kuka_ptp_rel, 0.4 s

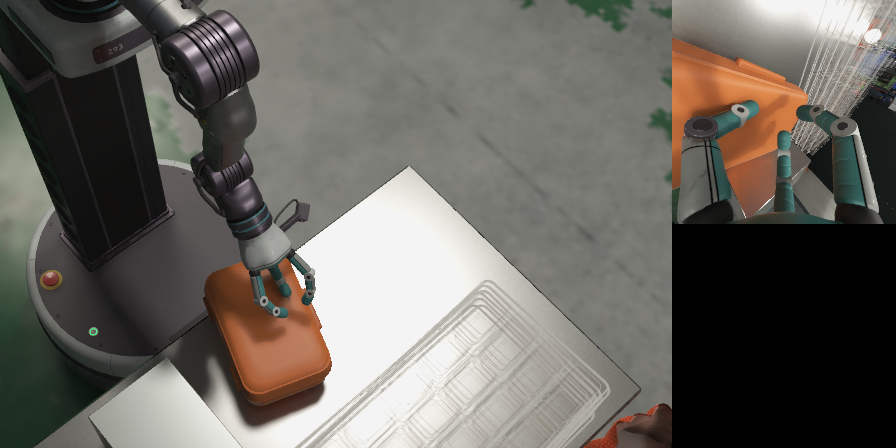R joints 2 78 109 -50 15, 511 -16 106, 68 -3 -74, 70 -29 65, 38, tips 0 -34 121, 18 11 123, -18 10 123. Torso joints 820. Camera 943 -397 1417, -33 34 -88, 66 75 5

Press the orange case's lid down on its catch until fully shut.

PTP_REL {A1 0.03, A2 2.98, A3 -3.19, A4 0.31, A5 0.01}
GRIP(37.4)
SET_index({index_x -4.4, index_y -2.6, index_z 0.1})
SET_middle({middle_x 4.5, middle_y -2.6, middle_z 0.1})
